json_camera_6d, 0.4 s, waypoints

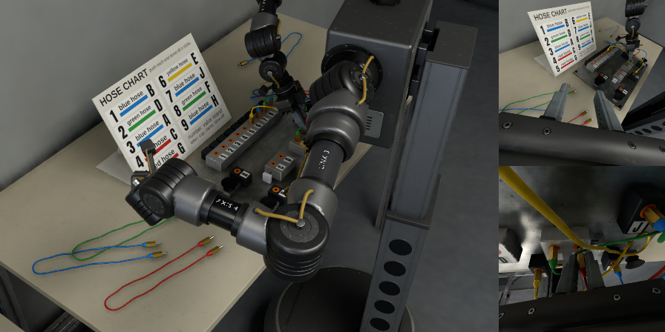R 162 -127 1870, 45 76 46, 34 -62 70, 13. L -174 18 1329, 1 -21 98, 100 2 0, 40. Base. Camera 1232, 1 -74 -67
{"right": {"position": [0.162, -0.127, 1.870], "rotation": [-0.822, 0.162, 0.545, 0.343, -0.624, 0.702], "gripper": 0.013}, "left": {"position": [-0.174, 0.018, 1.329], "rotation": [0.022, -0.978, -0.207, 1.000, 0.023, -0.002], "gripper": 0.040}, "base": [0.000, 0.000, 0.000]}

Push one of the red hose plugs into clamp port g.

{"right": {"position": [0.159, -0.126, 1.869], "rotation": [-0.822, 0.162, 0.546, 0.343, -0.625, 0.702], "gripper": 0.000}, "left": {"position": [-0.175, 0.017, 1.329], "rotation": [0.022, -0.978, -0.207, 1.000, 0.023, -0.002], "gripper": 0.040}, "base": [0.000, 0.000, -0.001]}
